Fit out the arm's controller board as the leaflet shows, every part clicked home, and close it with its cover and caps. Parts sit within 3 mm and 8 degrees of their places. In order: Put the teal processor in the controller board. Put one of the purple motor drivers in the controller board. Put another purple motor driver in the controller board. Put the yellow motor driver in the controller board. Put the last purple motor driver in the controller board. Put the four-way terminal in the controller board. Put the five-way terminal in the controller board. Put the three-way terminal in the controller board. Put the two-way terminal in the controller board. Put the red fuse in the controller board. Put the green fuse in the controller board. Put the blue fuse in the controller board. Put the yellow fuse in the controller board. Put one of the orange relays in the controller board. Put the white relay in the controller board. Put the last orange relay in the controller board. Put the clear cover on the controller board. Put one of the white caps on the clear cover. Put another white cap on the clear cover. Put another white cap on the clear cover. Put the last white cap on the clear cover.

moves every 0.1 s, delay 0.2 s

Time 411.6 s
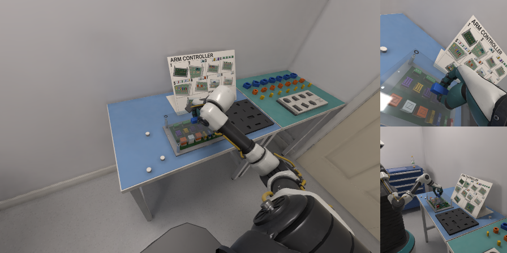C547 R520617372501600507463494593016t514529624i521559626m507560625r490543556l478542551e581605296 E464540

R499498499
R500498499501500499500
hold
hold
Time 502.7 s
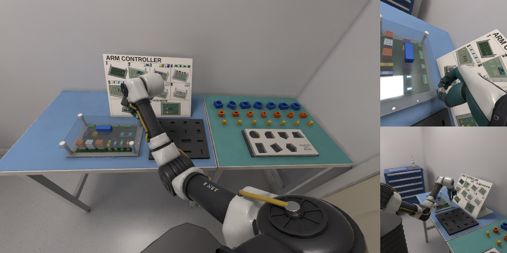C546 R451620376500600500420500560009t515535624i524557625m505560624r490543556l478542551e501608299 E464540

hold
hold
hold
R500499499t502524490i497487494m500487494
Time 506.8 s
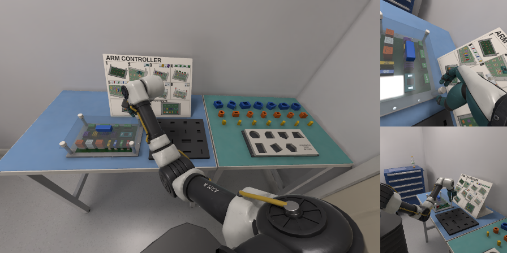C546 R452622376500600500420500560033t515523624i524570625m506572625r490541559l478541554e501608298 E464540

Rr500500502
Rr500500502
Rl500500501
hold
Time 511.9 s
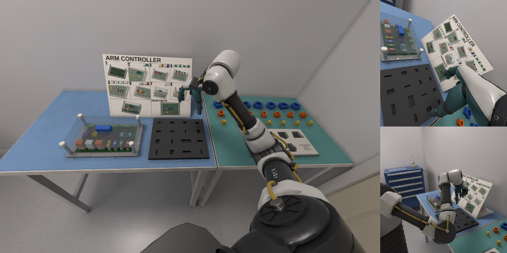C547 R510594367500600499432501573090t515494624i524599626m507599625r490540566l479539560e574596310 E464540

hold
hold
hold
hold
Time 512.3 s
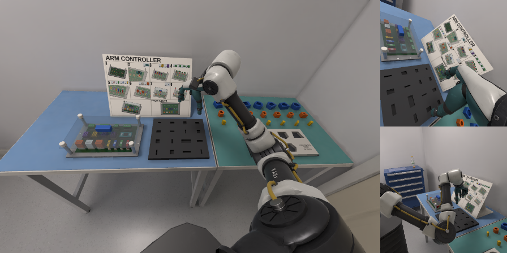C547 R510594367500600499432501573090t515494624i524599626m507599625r490540566l479539560e574596310 E464540

done
